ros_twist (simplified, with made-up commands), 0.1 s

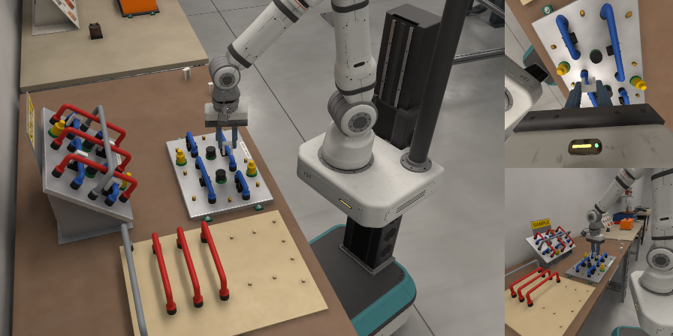R 376 -157 108, -1 -1 -100, 82 -58 0, 27. Base. Camera 1025 783 978, -47 -60 -64, -79 62 0

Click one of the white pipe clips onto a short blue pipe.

twist: {linear: {x: 0.039, y: 0.232, z: 0.019}, angular: {x: 0.04, y: 0.03, z: 0.64}}
gripper: {position: 0.001}
cmd_vel: {linear: {x: 0.000, y: 0.000}, angular: {z: 0.00}}
